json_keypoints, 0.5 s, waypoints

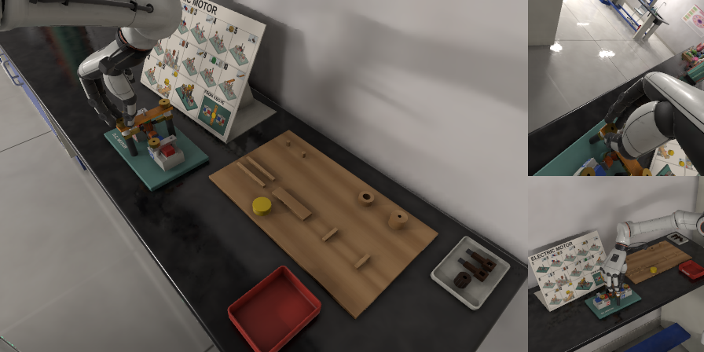R 622 224 127, -1 4 -100, -7 100 4, 15, tips 20 44 177, 35 79 179, 9 80 178, -13 57 87, -29 57 78. Base. Camera 216 -368 606, 60 33 -73, 47 -88 -1
{"arm": {"points": [624.0, 219.7, 247.3, 623.5, 206.7, 126.7, 621.0, 241.2, 128.0], "thumb": [20.0, 43.8, 176.5], "index": [34.5, 79.4, 178.7], "middle": [8.9, 80.0, 177.8], "ring": [-13.5, 56.8, 86.9], "little": [-29.4, 56.5, 77.9]}, "base": [0.0, 0.0, 0.000]}

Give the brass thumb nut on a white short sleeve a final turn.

{"arm": {"points": [622.2, 218.6, 247.3, 621.0, 213.8, 127.0, 624.8, 233.4, 127.8], "thumb": [26.0, 80.8, 162.5], "index": [29.6, 59.3, 170.6], "middle": [7.9, 62.0, 168.8], "ring": [-14.0, 58.4, 80.5], "little": [-30.1, 58.5, 73.2]}, "base": [0.0, -0.1, 0.000]}
